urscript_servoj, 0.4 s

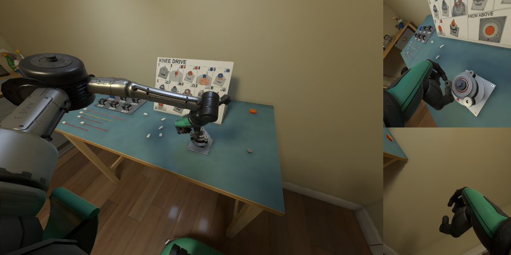R joints 101 116 -113 135 -10 -27 67, 453 -438 131, 62 -33 -71, 79 23 58, 15, tips 17 26 107, 17 68 108, 6 43 74, -10 40 66, -21 39 60. L joints 109 41 -111 115 67 -101 135, 469 189 68, -1 0 -100, -45 -89 0, 8, tips 17 -31 106, 18 -62 107, 7 -45 63, -10 -43 56, -22 -41 51. Torso joints 243. Base. Head 22 36. Camera 135 33 451, 67 30 -68, 37 -93 -5
servoj([1.7715, 2.0332, -1.9693, 2.3544, -0.1766, -0.4776, 1.1656]) # right
rq_move(216) # right
set_thumb([0.017, 0.026, 0.107]) # right
set_index([0.017, 0.068, 0.108]) # right
set_middle([0.006, 0.043, 0.074]) # right
set_ring([-0.010, 0.040, 0.066]) # right
set_little([-0.021, 0.039, 0.060]) # right
servoj([1.8999, 0.7224, -1.9331, 2.0021, 1.1695, -1.7700, 2.3614]) # left
rq_move(234) # left
set_thumb([0.017, -0.031, 0.106]) # left
set_index([0.018, -0.062, 0.107]) # left
set_middle([0.007, -0.045, 0.063]) # left
set_ring([-0.010, -0.043, 0.056]) # left
set_little([-0.022, -0.041, 0.051]) # left
set_torso([0.243])
set_base([0.000, 0.000, 0.0000])
set_head([0.3838, 0.6269])

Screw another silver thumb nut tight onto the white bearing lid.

servoj([1.7670, 2.0374, -1.9571, 2.3600, -0.1660, -0.4774, 1.1585]) # right
rq_move(217) # right
set_middle([0.006, 0.044, 0.073]) # right
set_little([-0.021, 0.040, 0.060]) # right
servoj([1.9570, 0.7131, -1.9861, 2.0120, 1.1888, -1.7364, 2.3549]) # left
rq_move(255) # left
set_thumb([0.019, -0.052, 0.096]) # left
set_index([0.021, -0.044, 0.097]) # left
set_middle([0.007, -0.044, 0.069]) # left
set_ring([-0.010, -0.041, 0.062]) # left
set_little([-0.021, -0.039, 0.056]) # left
set_torso([0.241])
set_base([0.000, 0.000, -0.0001])
